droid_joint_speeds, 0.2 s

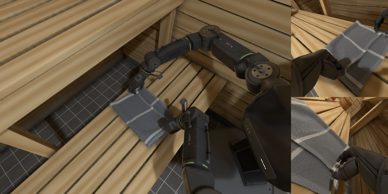R joints 55 77 -69 95 91 -41 -23, 516 -392 41, 4 -6 -100, 83 55 0, 31, tips 12 18 105, 18 60 105, 3 61 105, -11 61 102, -23 63 91. L joints 89 -5 -107 104 57 -73 146, 371 -182 61, -17 -46 -87, -91 -28 32, 0, tips 11 -30 105, 17 -36 103, 3 -42 105, -11 -38 103, -23 -40 92. Torso joints 347. Camera 520 92 756, -5 -52 -85, -100 8 1

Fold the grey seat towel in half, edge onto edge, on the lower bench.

[0.01, 0.00, -0.01, 0.00, 0.00, 0.00, 0.00, 0.62, 0.000, 0.000, 0.000, 0.000, 0.000, 0.000, 0.000, 0.000, 0.000, 0.000, 0.000, 0.000, 0.000, 0.000, 0.000, -0.53, -0.14, 0.18, -0.15, -0.37, -0.31, -0.15, 1.00, 0.000, 0.000, 0.000, 0.000, 0.000, 0.000, 0.000, 0.000, 0.000, 0.000, 0.000, 0.000, 0.000, 0.000, 0.000, 0.000]
